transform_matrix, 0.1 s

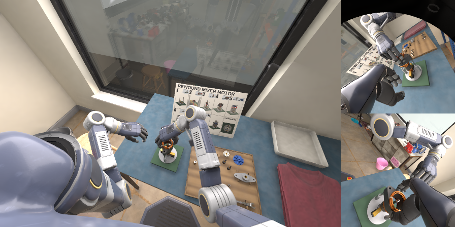R 379 144 154, 0 2 -100, -48 88 2, 53, tips 15 13 125, 24 81 125, 6 80 125, -10 43 56, -22 42 51. L 350 286 154, 10 -18 -98, -46 87 -21, 19, tips 15 -30 125, 21 -64 125, 4 -65 126, -12 -65 122, -28 -67 109. Base. Camera 106 28 764, 60 22 -77, 34 -94 0
right matrix: -0.880 -0.476 0.002 0.379 -0.476 0.879 0.020 0.144 -0.011 0.017 -1.000 0.154; gripper: 0.053; thumb: 0.015 0.013 0.125; index: 0.024 0.081 0.125; middle: 0.006 0.080 0.125; ring: -0.010 0.043 0.056; little: -0.022 0.042 0.051
left matrix: -0.884 -0.457 0.101 0.350 -0.467 0.865 -0.180 0.286 -0.005 -0.206 -0.979 0.154; gripper: 0.019; thumb: 0.015 -0.030 0.125; index: 0.021 -0.064 0.125; middle: 0.004 -0.065 0.126; ring: -0.012 -0.065 0.122; little: -0.028 -0.067 0.109
base: 0.000 0.000 0.000

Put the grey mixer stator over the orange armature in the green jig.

right matrix: -0.880 -0.474 0.002 0.379 -0.474 0.880 0.020 0.143 -0.011 0.017 -1.000 0.151; gripper: 0.038; thumb: 0.017 0.044 0.117; index: 0.023 0.065 0.123; middle: 0.006 0.064 0.121; ring: -0.011 0.042 0.056; little: -0.022 0.042 0.050
left matrix: -0.884 -0.457 0.101 0.350 -0.467 0.866 -0.179 0.286 -0.005 -0.205 -0.979 0.154; middle: 0.004 -0.064 0.126; ring: -0.012 -0.066 0.122; little: -0.027 -0.067 0.109
